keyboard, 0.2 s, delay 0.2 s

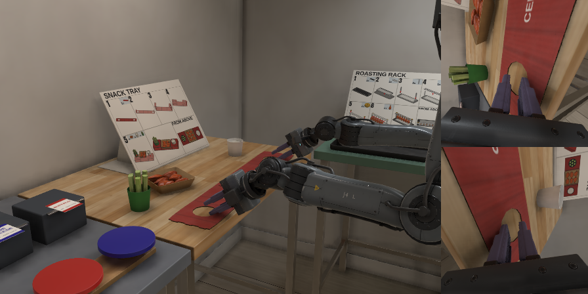R 204 439 1402, -71 57 41, -49 -82 28, 17. L -23 439 963, -72 57 41, 49 82 -28, 17. Base. Camera 461, 0 28 96, 100 1 0

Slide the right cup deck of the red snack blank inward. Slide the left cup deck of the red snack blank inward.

R> d18 r1 s11 L> d11 f1 s7
